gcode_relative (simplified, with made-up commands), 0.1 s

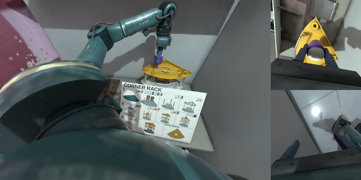R 32 -377 443, 1 -3 -100, -53 85 -3, 110. L 495 375 1133, -1 0 -100, 73 68 -1, 50. Base. Head 52 46. Camera 79 63 1387, 43 55 -72, 78 -62 0

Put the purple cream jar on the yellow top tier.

T2 G91 G1 X11.7 Y-11.0 Z-4.1 A0.0 B0.0 C0.0 S46.1
